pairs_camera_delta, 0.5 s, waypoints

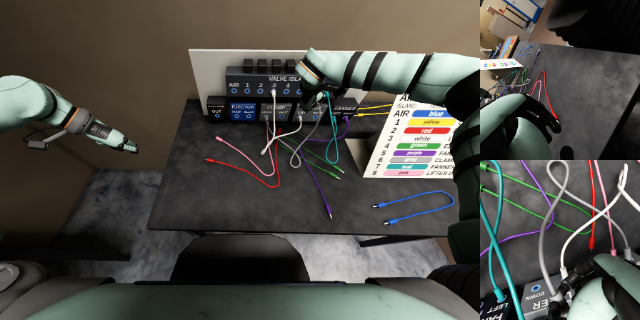R 283 -206 580, 78 -17 60, -47 47 74, 3, tips 15 28 90, 15 49 91, 6 38 53. L -332 -26 478, -5 35 93, -98 -19 2, 11, tips 14 -23 90, 14 -56 91, 5 -36 62. Base. Head 0 52. Camera 549, 0 -55 -84

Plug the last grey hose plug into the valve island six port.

R: position x=+0 y=+0 z=+0 grip=-3 thumb thumb_x=+0 thumb_y=+6 thumb_z=-3 index index_x=+1 index_y=-7 index_z=-3 middle middle_x=+0 middle_y=+0 middle_z=+0 | L: position x=+0 y=+0 z=+0 grip=-1 thumb thumb_x=+0 thumb_y=+0 thumb_z=+0 index index_x=+0 index_y=+0 index_z=+0 middle middle_x=+0 middle_y=+0 middle_z=+0 | base forward=+0 left=+0 turn_left=+0.0
